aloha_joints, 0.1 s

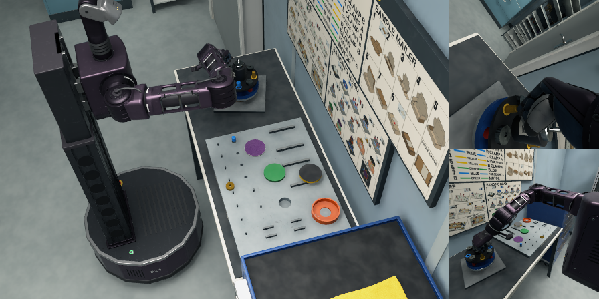R joints 95 19 -107 112 -128 46 -150, 463 99 141, 33 -7 -94, 26 97 2, 0, tips 18 37 67, 15 40 104, 5 36 63, -8 33 56, -18 32 50. Torso joints 585. Base. Camera 131 -1399 1577, 12 61 -78, 96 -28 -7
[1.667, 0.334, -1.859, 1.948, -2.230, 0.805, -2.624, 0.00, 0.018, 0.037, 0.067, 0.015, 0.040, 0.104, 0.005, 0.036, 0.063, -0.008, 0.033, 0.056, -0.018, 0.032, 0.050, 0.585, 0.000, 0.000, 0.000]

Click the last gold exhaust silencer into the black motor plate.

[1.658, 0.337, -1.865, 1.945, -2.237, 0.801, -2.626, 0.00, 0.019, 0.037, 0.068, 0.014, 0.039, 0.104, 0.005, 0.036, 0.063, -0.008, 0.033, 0.056, -0.018, 0.033, 0.050, 0.585, 0.000, 0.000, 0.000]
